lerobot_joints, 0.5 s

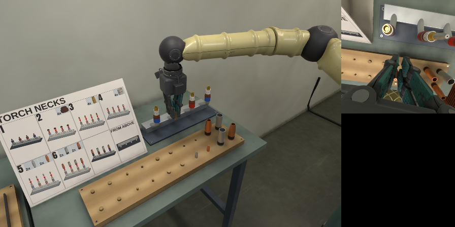R joints 104 18 85 90 104 90 -106, 743 98 140, 0 0 -100, -3 -100 0, 10. Torso joints 560. Camera 108 443 643, 72 -38 -58, -48 -88 -2
{"j1.pos": 104.2, "j2.pos": 18.0, "j3.pos": 85.3, "j4.pos": 90.5, "j5.pos": 103.9, "j6.pos": 89.6, "j7.pos": -106.1, "grip.pos": 9, "t1.pos": 559.6}

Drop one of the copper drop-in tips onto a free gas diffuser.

{"j1.pos": 105.0, "j2.pos": 10.2, "j3.pos": 85.6, "j4.pos": 73.4, "j5.pos": 104.6, "j6.pos": 92.4, "j7.pos": -115.0, "grip.pos": 0, "t1.pos": 559.5}
